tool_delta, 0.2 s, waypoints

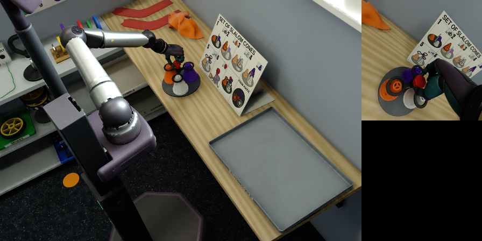R -222 1291 1460, 0 100 0, 91 0 42, 21, tips 13 22 124, 16 70 126, 6 45 69, -10 41 62, -22 40 57. Base. Camera 1434, -12 76 64, 99 16 0

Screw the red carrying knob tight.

R500500499500500502506t500496500i500504500m500500499r500500499l500500499 B500499500
